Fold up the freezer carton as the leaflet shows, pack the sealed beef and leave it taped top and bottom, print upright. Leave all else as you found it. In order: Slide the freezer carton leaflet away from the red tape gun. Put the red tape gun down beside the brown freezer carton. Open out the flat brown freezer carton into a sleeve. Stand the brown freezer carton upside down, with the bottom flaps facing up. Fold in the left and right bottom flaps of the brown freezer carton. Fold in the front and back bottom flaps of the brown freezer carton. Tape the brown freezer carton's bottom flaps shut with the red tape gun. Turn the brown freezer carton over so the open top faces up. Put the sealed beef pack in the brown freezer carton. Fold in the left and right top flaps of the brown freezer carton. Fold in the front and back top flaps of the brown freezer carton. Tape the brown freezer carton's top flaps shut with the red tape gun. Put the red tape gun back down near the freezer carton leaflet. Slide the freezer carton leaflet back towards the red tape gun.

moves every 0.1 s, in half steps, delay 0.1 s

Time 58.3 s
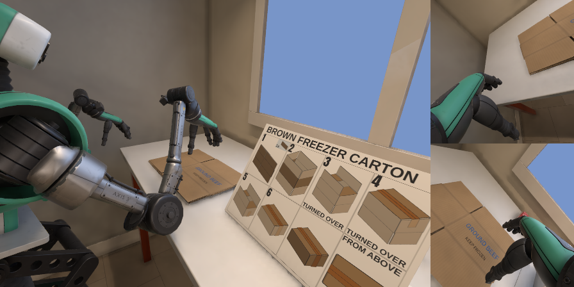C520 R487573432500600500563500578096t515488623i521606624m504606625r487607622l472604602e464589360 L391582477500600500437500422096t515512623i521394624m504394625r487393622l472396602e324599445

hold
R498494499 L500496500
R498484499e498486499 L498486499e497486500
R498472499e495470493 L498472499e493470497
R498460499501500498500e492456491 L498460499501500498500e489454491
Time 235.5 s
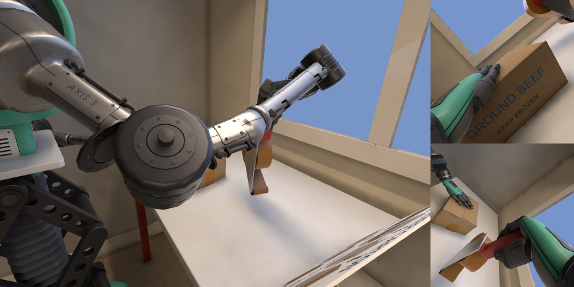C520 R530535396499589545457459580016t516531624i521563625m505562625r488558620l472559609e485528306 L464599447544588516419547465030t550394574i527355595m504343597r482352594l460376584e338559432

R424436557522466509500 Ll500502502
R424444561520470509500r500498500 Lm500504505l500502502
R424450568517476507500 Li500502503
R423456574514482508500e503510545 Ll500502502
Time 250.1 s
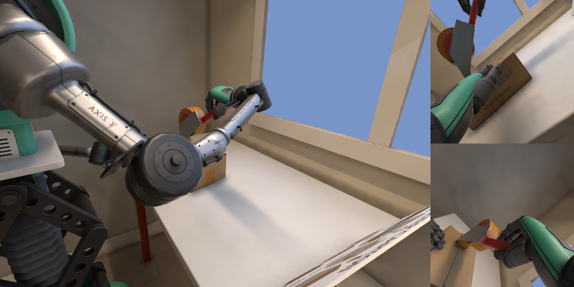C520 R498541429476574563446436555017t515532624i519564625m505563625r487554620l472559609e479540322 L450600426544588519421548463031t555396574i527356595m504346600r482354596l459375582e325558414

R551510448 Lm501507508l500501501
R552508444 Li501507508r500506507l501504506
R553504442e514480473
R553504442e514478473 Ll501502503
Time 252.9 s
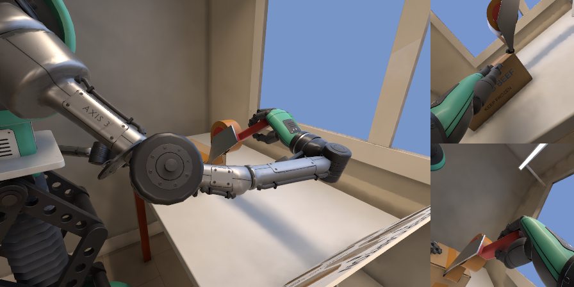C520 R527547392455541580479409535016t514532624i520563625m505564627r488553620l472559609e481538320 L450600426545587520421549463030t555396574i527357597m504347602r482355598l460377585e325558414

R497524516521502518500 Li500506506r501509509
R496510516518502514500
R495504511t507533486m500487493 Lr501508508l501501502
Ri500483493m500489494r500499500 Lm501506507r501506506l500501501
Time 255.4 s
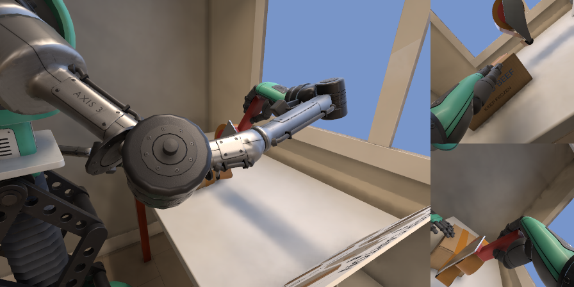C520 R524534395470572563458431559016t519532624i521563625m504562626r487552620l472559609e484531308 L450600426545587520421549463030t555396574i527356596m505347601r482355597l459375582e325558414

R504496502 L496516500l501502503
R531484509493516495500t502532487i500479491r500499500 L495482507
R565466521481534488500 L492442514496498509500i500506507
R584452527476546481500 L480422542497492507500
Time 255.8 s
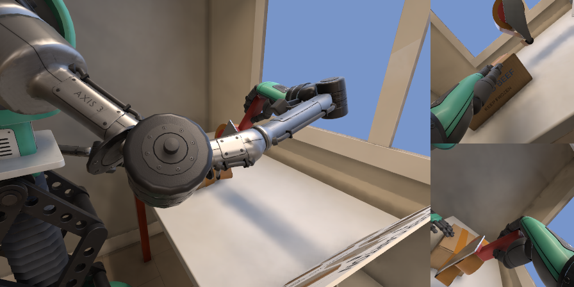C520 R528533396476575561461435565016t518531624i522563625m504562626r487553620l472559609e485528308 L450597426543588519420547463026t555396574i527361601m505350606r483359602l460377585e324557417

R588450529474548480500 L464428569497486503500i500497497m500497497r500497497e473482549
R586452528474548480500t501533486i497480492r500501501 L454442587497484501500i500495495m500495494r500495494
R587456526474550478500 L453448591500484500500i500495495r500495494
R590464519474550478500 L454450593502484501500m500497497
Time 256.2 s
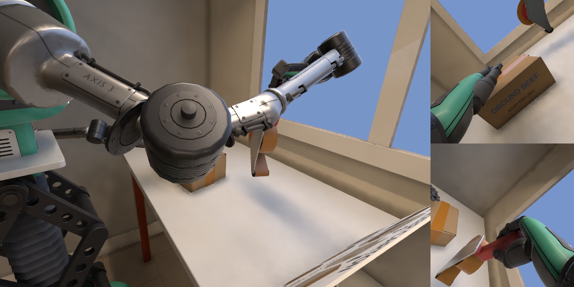C520 R547525401505588548478455586016t517531624i521563625m504562626r487553620l472559609e491518311 L443583441540589521423545455028t555396574i527358599m505349604r482357600l460377585e318553426

R591474510474550478500r500502500 L454452593500482500500
R589486501473550478500 L455452592500482500500i500500499
R587496494473548478500 L454450589502482501500i500499499e471464542
R589506485473548478500t501531487r501497499 L453450591502482501500i500500499
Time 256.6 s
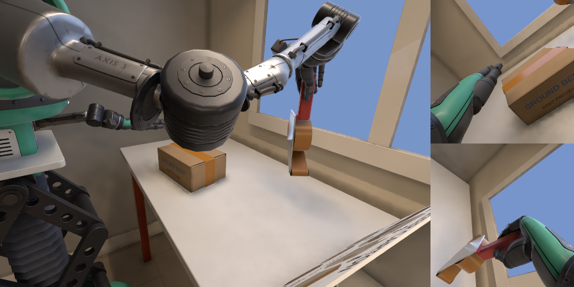C520 R567521402530593523505475597016t517532624i520563625m503562626r487554620l472559609e495511317 L433573460537589526429545446030t555396574i527357597m505346602r482355597l460377585e311546435

R592516478473550478500 L455450590500484500500
R592526474471550477500 L469466563500488500500
R591532469471548477500m501487494r500499500 L486484527
R591534469471548477500
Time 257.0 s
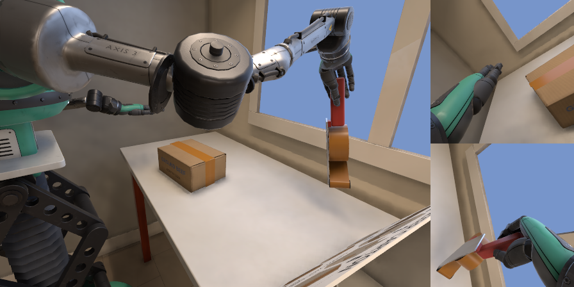C520 R586526396545589491536491593016t517532624i520563625m503562626r488553620l472559609e497507326 L426565475534589529435545439030t555396574i527357597m505346602r482355597l460377585e308540440

R589534468471548477500
R561520480478532480500t500532487r500501500
R525504493489514489500
R503496499
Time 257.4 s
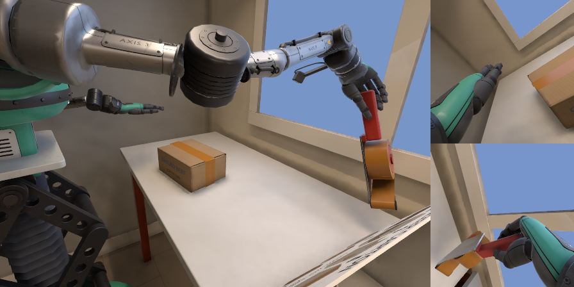C520 R602531389549579464558500581016t517531624i520563625m503562626r487554621l472559609e497503338 L426565475534589530435545439030t555396574i527357596m505346602r482355597l460377585e308540440

Rr501498499
R499496497497500497500
hold
R500502500497500497500t499532486 L497504501e501506494
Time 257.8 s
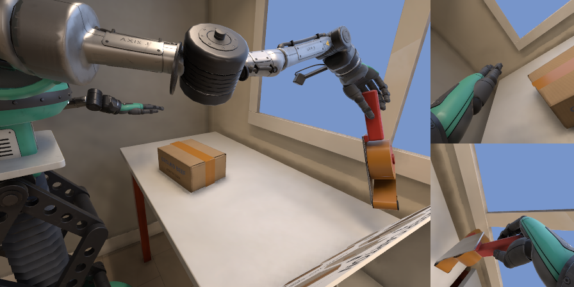C520 R602531389550579463559500581016t517531625i520562625m504562626r488554621l472559609e497503338 L426565475534589530435545439030t555396574i527357596m505346602r482355597l460377585e308540440

R497514501e500524500 L496516500e503534467
R498532499e500550504 L496532500499500502500e511564444
R498548499e499568506 L498548499e517580433
R500554500e500572504 L500554500e519578434
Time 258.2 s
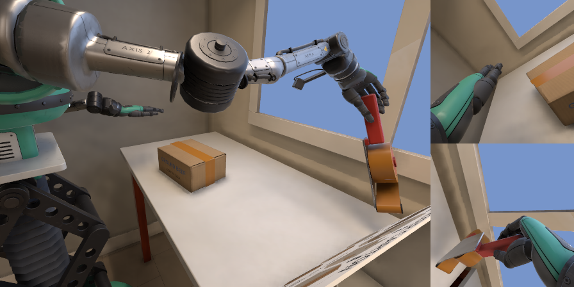C520 R602536389550578463559500581016t516531625i520562625m504562626r488554621l472559609e497511339 L425570475533590529434544439030t555396574i527357596m505346602r482355597l460377585e310550430

R501546503e503564503 L500548500e516568446
R499538502e503562503 L497542501e516562452
R497526501e506560502 L498534499e528568438
R496514498e506552502 L500520500e556576400
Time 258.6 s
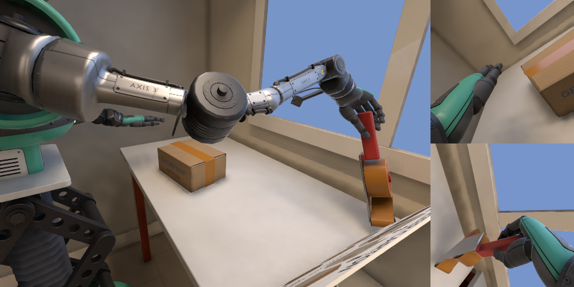C520 R602547389550578463559500581016t516531625i520562625m504562626r488554621l472559609e497525340 L426580475533590529434544439030t555396574i527357596m505346602r482355597l460377585e314564418

R497498497e501528503 L500504500501500498500e557552407
Le532518451
hold
Ri500482493r500497498
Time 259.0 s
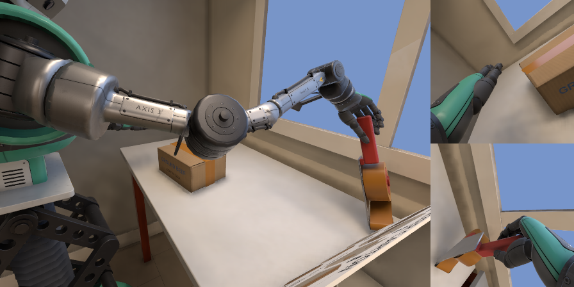C520 R602548389550578463559500581016t516531625i520562625m504562626r488554621l472559609e498528340 L426581475534589530434545439030t555396574i527357596m505346602r482355597l460377585e321571407

hold
R498508506497500497500
R493526510496502494500
R489538515495504491500
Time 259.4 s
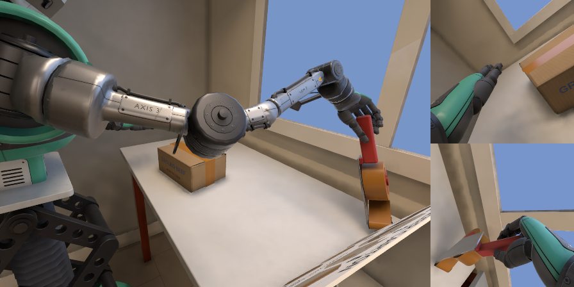C520 R602549389551577462559500581016t516531625i521562625m504562626r487554620l472559609e497529340 L426582476534589530435545439030t555396574i527357596m505346602r482355597l460377585e321571406

R487542516495504491500
R490530513495504491500
R495518507
hold
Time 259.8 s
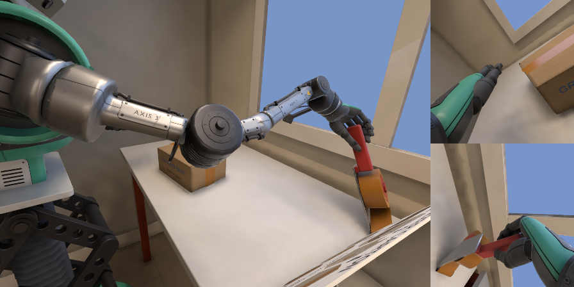C520 R600556392554573458561500579016t514531625i521562625m504563626r487554620l472559609e496533341 L425582476534589530435545439030t555396574i527357596m505346602r482355597l460377585e321571406

R499502497
hold
hold
R485528509506500507500t502527490i499486495m501488495
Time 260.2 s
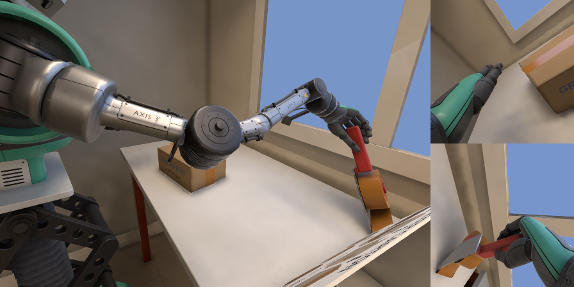C520 R600556392554573458562500579016t513531625i521562625m504563626r487554620l472559609e496534341 L426582475534589530435545439030t555396574i527357596m505346602r482355597l460377585e321571407

R471556522512500514500t502524492i500488496m501489495
R465576526513500516500t504521493i500489497r501499500
R471578522513500514500t507519494i500491497m500489495
R475582518513500514500t511519494i499494498
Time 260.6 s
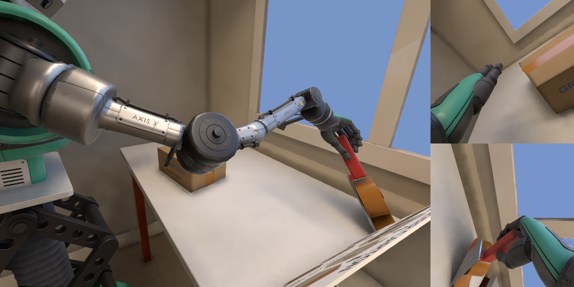C520 R594568397547580463561500579017t507530624i522559625m505565626r488553620l472559609e493539341 L425582476534589530435545439030t555396574i527357596m505346602r482355597l460377585e321571407

R479586515513500514500t514520495i499497499m500489496
R482590512515500515500t516522495m500491497
R487590510515500515500m500495498
R492578508516500513500t508522494i499494498m500495498r500502501
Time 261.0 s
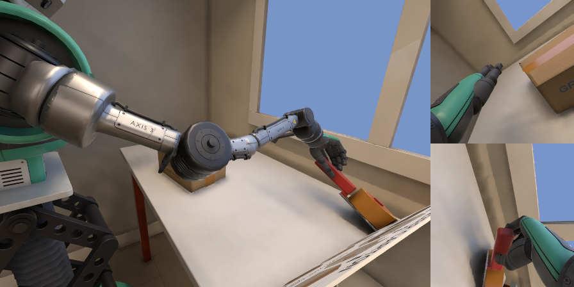C520 R589585400539586468562501579019t514528625i522562625m504562625r488553620l472559609e491543344 L425582476534589530435545439030t555396574i527357596m505346602r482355597l460377585e321571407

R493562506513500510500t504518494
R494554504510500507500t500516495i499489497r499503502
R495548502508500508500t497515495r499504502
R498532499t495510497i499491497m500496498r499506503
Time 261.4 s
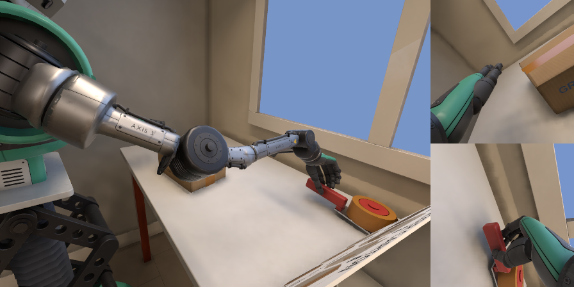C520 R587599402533591474562500579017t521531625i522565626m504561625r488551618l472559609e490543347 L425582475534589530435545439030t555396574i527357596m505346602r482355597l460377585e321571406

Rt494511497i499490497
Rr499508505
Rt494514496i500490497
R498506499501498503500t495511497i500492498m500498499r500505503
Rt498504499i500497499m500499500r500502501
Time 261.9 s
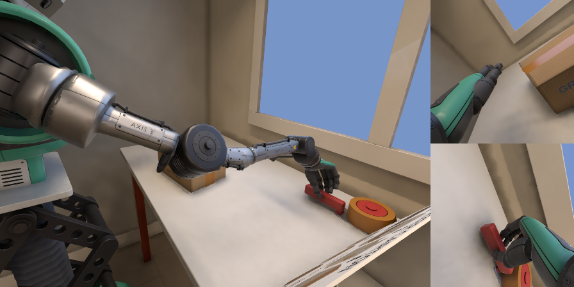C520 R587600402532591475562499578017t520530625i521564626m504560624r488550617l472559609e490543347 L425582475534589530435545439030t555396574i527357596m505346602r482355597l460377585e321571406

R500504500t500499500i500501500m500501500r500501500
R500500500501500503500t500498500m500501500r500502500l500502500
R498492499t500498500i500502500m500502500r500503501l500503500
R498452499t499498500i500502500m500503500r500504501l500504500
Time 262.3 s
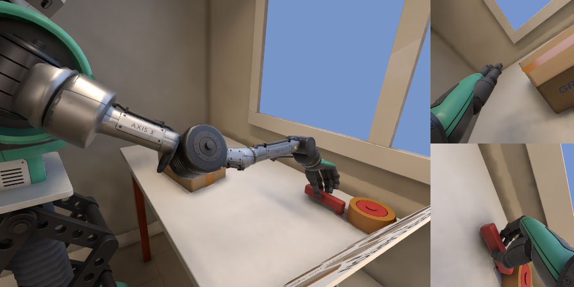C520 R587600402531592476562499579020t520528625i521566626m504561625r488551617l472560609e490543347 L425582475534589530435545439030t555396574i527357596m505346602r482355597l460377585e321571406

R498410495502502501500t499495500i500505500m500506500r499509502l500507500
R493388482504514502500t497491499i500510499m500511500r499516503l499514500
R486394466507530505500t496487499i500513499m500515500r499521503l498518500
R481408448511546509500i500509500m500512501r500515502l500514500
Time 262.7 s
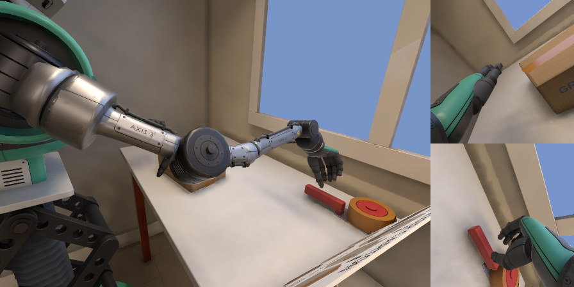C520 R586583399529593476567498575036t518522625i521574626m504570625r487564620l472572609e491544340 L425582475534589530435545439030t555396574i527357596m505346602r482355597l460377585e321571407

R477422436515556511500r500513501l501507500
R475432431515562511500t499498500l502502500e503500462
R473432430515564511500l501501500
R471432429516564513500
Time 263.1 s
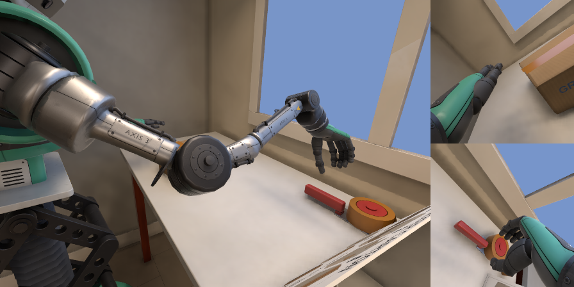C520 R581567387514597478590497543052t516513624i521581626m504580626r487580622l472582609e492544332 L426582475534589530435545439030t555396574i527357596m505346602r482355597l460377585e321571407

R474438433514560513500t499500500
R484460456508540508500
hold
R499498497499504502500
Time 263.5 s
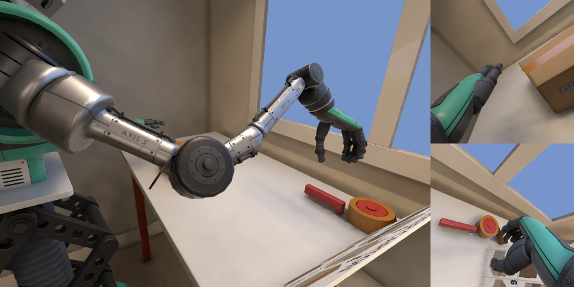C520 R576557376502599484599500510052t515513624i521581626m504580626r487581621l472583609e492543330 L425582475534589530435545439030t555396574i527357596m505346602r482355597l460377585e321571407

hold
R500498500 L500498500
R500488500e498492506 L500488500e504494495
R500470500e493478510 L500472500e506480492
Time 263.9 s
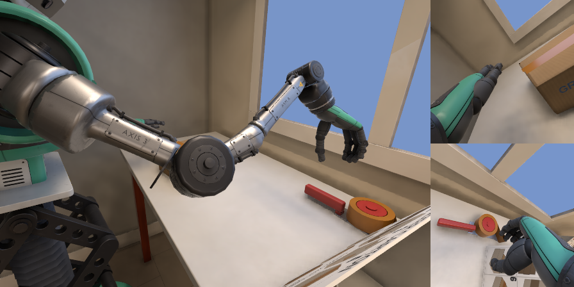C520 R576557376501599484600501510052t515513624i521581626m504580626r487581621l472583609e492543330 L426582475534589530435545439030t555396574i527357596m505346602r482355597l460377585e322571406

R500452500e490462513 L500454500e508466491
R498444499e490452513 L498446499e508460492
R498446499e491452511 L498446499e507458494
R500452500500500500500e492454509 L500452500e504458495
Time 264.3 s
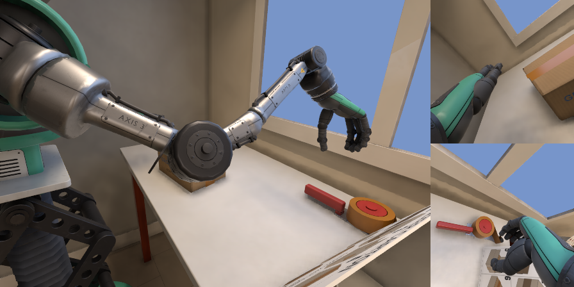C520 R576547376501599484600500510052t515513624i521581626m504580626r487581621l472583609e491533333 L425572475534589530435545439030t555396574i527357596m505346602r482355597l460377585e323564405

R502458501e492456509 L502456501e504458495
R502460501e492456509 L502458501e504458495
R499466502e490460509 L500462500e501456492
R500476500e488466508 L498474499e500458489
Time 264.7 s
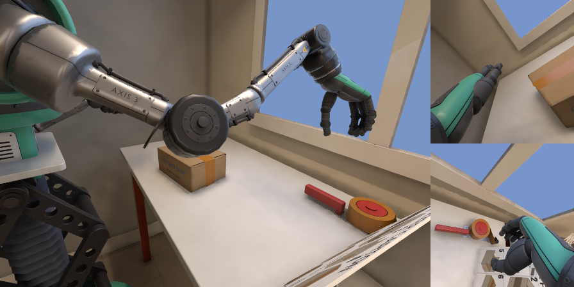C520 R576538376501599485600500510052t515513624i521581626m504580626r487581621l472583609e489524335 L426562476534589530435545439030t555396574i527357596m505346602r482355597l460377585e324555404

Re491484507
L500502500
R500504500
hold
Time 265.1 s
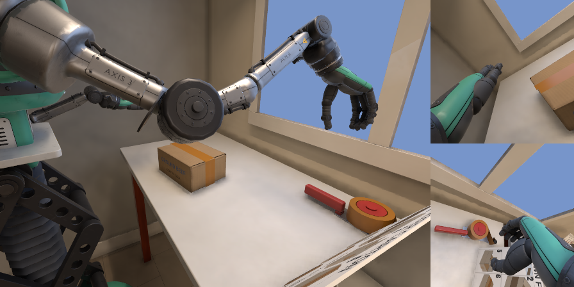C520 R576536376501599484600501510052t515513624i521581626m504580626r487581621l472583609e488522336 L425561475534589530435545439030t555396574i527357596m505346602r482355597l460377585e324552403

hold
R490490452505522504500
R480484403511544509500
R477480375513554510500
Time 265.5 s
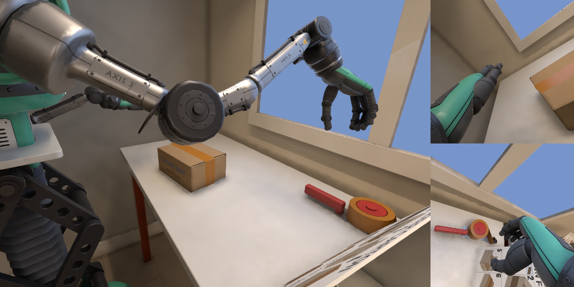C520 R575535370498599487600502500052t515513624i521581626m504580626r487581621l472583609e487523332 L426561476534589530435545439030t555396574i527357596m505346602r482355597l460377585e324552403

R479480376513556510500
R480482378513558510500
R481484381515556511500
R483488382514556513500
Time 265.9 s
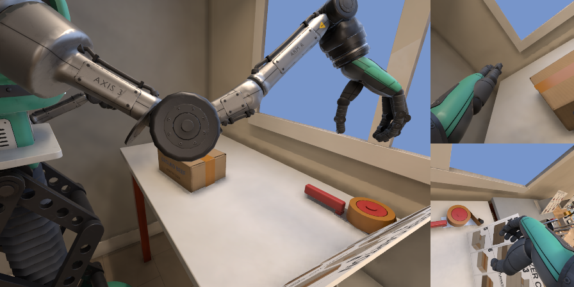C520 R570532346489599500592510462052t515513624i521581626m504580626r487581621l472583609e486525324 L426561475534589530435545439030t555396574i527357596m505346602r482355597l460377585e324552403

R487494382512556512500
R493506384512558512500
R498514386512558512500
R504520389512556512500 L500498500
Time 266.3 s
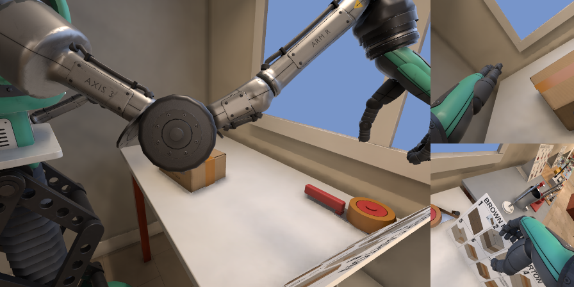C520 R567532323485597516569522431052t515513624i521581626m504580626r487581621l472583609e487523318 L426561475534589530435545439030t555396574i527357596m505346602r482355597l460377585e324552403

R504520398511552509500
R502512434507534505500
hold
hold
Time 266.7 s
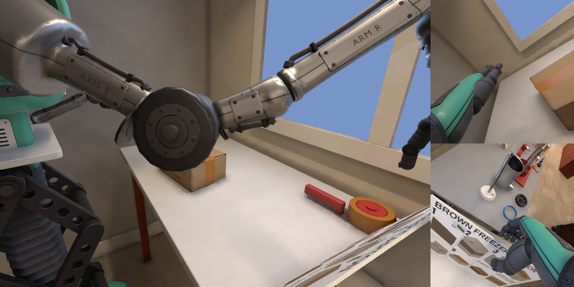C520 R568535306486595528544531416052t515513624i521581626m504580626r487581621l472583609e488520314 L426560475534589530435545439030t555396574i527357596m505346602r482355597l460377585e324552403

hold
R499500502500500500500
R500504500t500503500i500497499m500497499r500497500l500498500
R501524498t500505500i500495499m500494499r500495500l500496500
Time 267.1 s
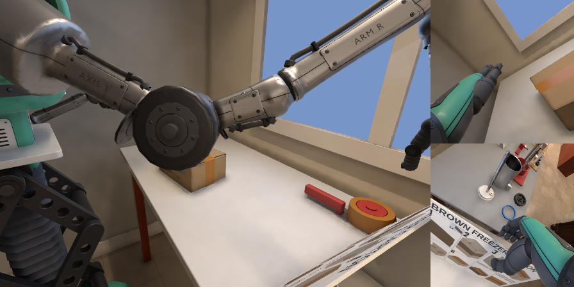C520 R568535306486595528544531416052t515513624i521581626m504580626r487580621l472583609e488521314 L426561476534589530435545439030t555396574i527357596m505346602r482355597l460377585e324552403

R501546498i500495500m500495500r500495500l500496500
R500558500t500504500i500495500m500496500r500496500l500496500
R500556500t500501500i499500500m500501500l500496500
R498536499t500508499i499496499m500498499
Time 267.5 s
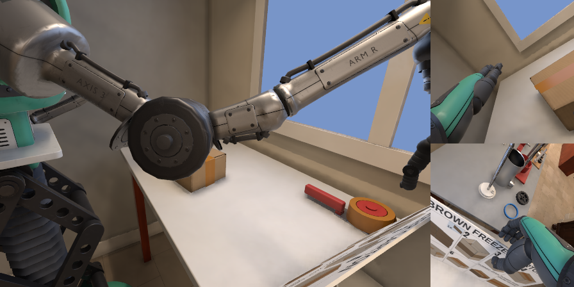C520 R568544306486595528544531416040t515518624i521574625m504574625r487575622l472578609e485525314 L426560475534589530435545439030t555396574i527357596m505346602r482355597l460377585e324552403

R498512499t500501500i500499500m500499500r500499500l500499500
Rt500504500i500497500
Rt501511498i500494499m500496500
Rt500502500i500499500m501500500
